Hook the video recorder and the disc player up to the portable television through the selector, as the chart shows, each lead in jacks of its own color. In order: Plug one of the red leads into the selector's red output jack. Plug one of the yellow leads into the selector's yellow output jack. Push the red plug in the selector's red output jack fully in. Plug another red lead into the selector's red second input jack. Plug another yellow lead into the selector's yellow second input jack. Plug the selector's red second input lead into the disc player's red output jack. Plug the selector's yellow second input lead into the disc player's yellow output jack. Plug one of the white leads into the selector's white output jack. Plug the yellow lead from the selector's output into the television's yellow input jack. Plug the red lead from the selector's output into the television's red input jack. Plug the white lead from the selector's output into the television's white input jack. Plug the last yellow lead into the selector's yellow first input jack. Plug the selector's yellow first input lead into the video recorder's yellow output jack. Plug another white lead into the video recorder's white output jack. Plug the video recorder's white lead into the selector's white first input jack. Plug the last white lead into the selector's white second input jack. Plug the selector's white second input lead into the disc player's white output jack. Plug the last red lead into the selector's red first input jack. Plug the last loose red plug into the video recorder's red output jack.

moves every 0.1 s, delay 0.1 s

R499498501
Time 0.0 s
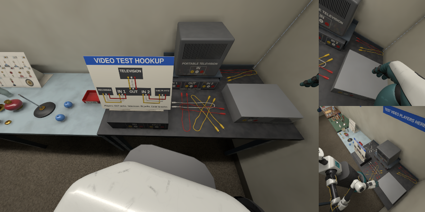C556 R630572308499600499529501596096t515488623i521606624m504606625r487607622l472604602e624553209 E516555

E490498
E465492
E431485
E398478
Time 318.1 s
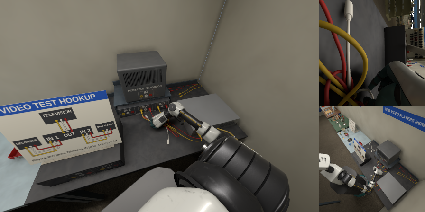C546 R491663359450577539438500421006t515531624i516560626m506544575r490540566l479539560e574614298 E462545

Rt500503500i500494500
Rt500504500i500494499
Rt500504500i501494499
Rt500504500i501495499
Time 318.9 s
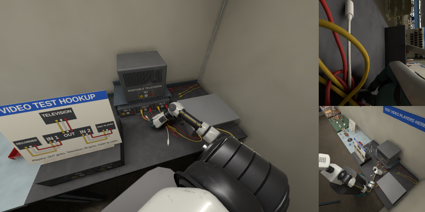C546 R491664359450577539438501421000t515538625i517551625m506544575r490540566l479539560e574614297 E462545

Rt499507500
Rt500508498i501493498m500500499r500500499
Rt501515495i502486495m500500497r500500497l500500498
Rt502520491i504480491l501500497
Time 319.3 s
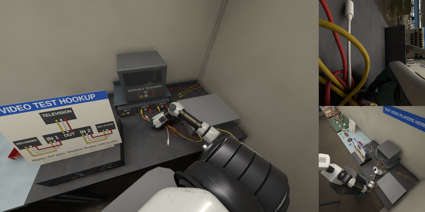C546 R491664359450577539438501421000t515540626i517551625m506544574r490540566l479539560e574614297 E462545

Rm500500497r500500497
Rm500500497r500500497l501501497
R499496500m500500497r500500497
R498492500500499500500m500500497r500500497l500500498
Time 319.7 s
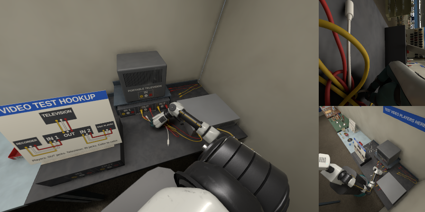C546 R491664359450577539438501421000t515541625i517548625m506544570r490540562l479539556e574614297 E462545

R497488500500498500500m500500497r500501497l500500498
R496487500500497500500m500500497l500500498
R494486500500496500500m500500497r500501497l500501498
R492485499500496500500m500500497l500501498
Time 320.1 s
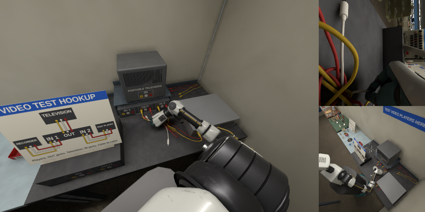C546 R490660359450577538440501420000t515541625i517548625m506544566r490541559l479540553e574613299 E462545

R490485498500495500500m500501498r500501498
R488487498500494500500m500501498l500501499
R487489498500494501500r500501499
R486490498500494500500r499502499
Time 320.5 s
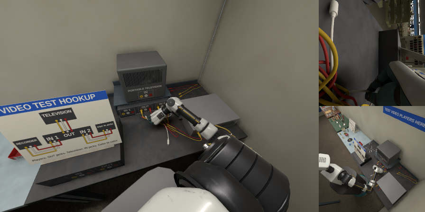C546 R486655359447577535446501416000t515541625i517548625m506545563r490542556l478541551e571614301 E462545

R486491497500494500500
R485492497500493500500
R486494496500493500500
R485496496500493500500
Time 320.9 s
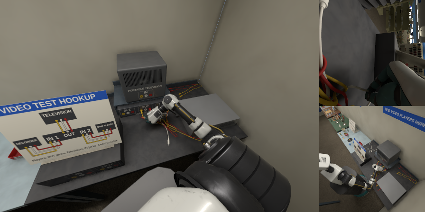C546 R481652358444577530453500412000t515541625i517548625m506545562r490543556l478542551e564617303 E462545

R484497495500493500500
R484499496500493500500
R484499496500492500500
R485500495500492500500
